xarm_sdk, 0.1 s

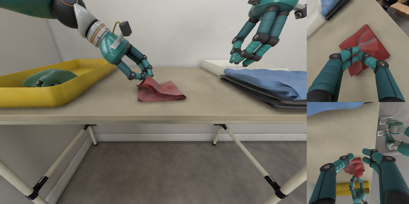R 488 -221 122, 0 26 -97, -100 8 2, 20, tips 0 -19 145, 12 18 147, -12 18 147. L 535 24 64, 11 -73 -68, -82 32 -47, 0, tips 0 6 146, 12 -4 148, -12 -3 146. Base. Head 0 29. Camera 187 0 156, 88 0 -48, 0 -100 0
right.set_servo_cartesian([488.0, -220.6, 122.3, 178.6, 15.0, -94.9])
right.set_gripper_position(134)
right.move_thumb(0.0, -18.7, 145.4)
right.move_index(11.5, 18.1, 146.7)
right.move_middle(-11.5, 18.3, 146.8)
left.set_servo_cartesian([534.9, 23.8, 64.1, -145.1, -34.2, -132.8])
left.set_gripper_position(0)
left.move_thumb(0.0, 6.3, 145.6)
left.move_index(11.5, -4.2, 147.8)
left.move_middle(-11.5, -3.1, 146.3)
base.move(0.0, 0.0, 0.0)
head.move(0.1, 28.6)

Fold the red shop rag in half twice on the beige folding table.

right.move_thumb(0.0, -18.8, 145.3)
right.move_index(11.5, 18.0, 146.7)
right.move_middle(-11.5, 19.1, 146.9)
left.set_servo_cartesian([540.4, 24.7, 63.0, -145.1, -34.2, -132.8])
left.move_thumb(0.0, -10.4, 137.0)
left.move_index(11.5, 9.7, 141.4)
left.move_middle(-11.5, 8.1, 140.8)
head.move(0.1, 28.7)
